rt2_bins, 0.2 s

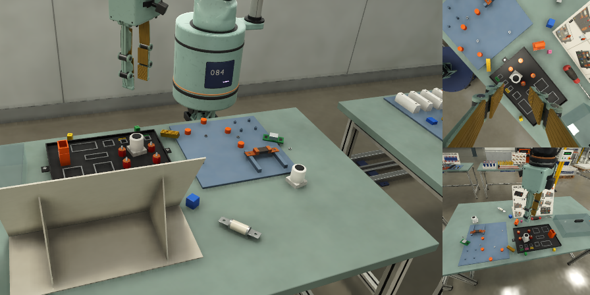R 550 -448 1065, 0 0 -100, 67 -75 0, 60. Base. Camera 1671 -719 1617, -74 37 -56, 38 92 10

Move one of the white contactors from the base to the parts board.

0 128 128 120 128 128 128 168 128 128 128
